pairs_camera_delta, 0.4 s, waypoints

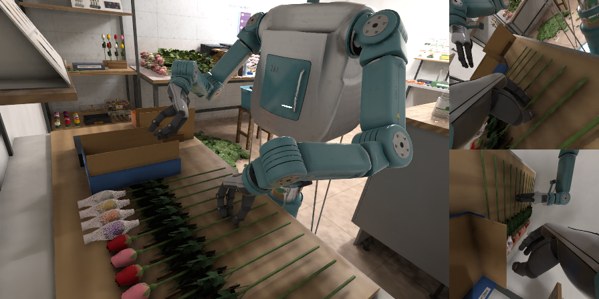R -184 -50 664, -68 70 -19, 63 43 -64, 28, tips 15 25 124, 21 68 125, 4 68 125. L 17 156 575, -19 91 36, 53 40 -74, 16, tips 15 -32 124, 21 -61 125, 4 -64 125. Base. Camera 1219, 7 -90 -43

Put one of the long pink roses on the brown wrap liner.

R: position x=+1 y=-3 z=-2 grip=-1 thumb thumb_x=+0 thumb_y=+0 thumb_z=+0 index index_x=+0 index_y=+0 index_z=+0 middle middle_x=-1 middle_y=+0 middle_z=+0 | L: position x=+0 y=+3 z=+1 rotation rx=-0.1 ry=-0.1 rz=+0.0 grip=-10 thumb thumb_x=+0 thumb_y=-3 thumb_z=+0 index index_x=+0 index_y=+8 index_z=+0 middle middle_x=+0 middle_y=+7 middle_z=+0
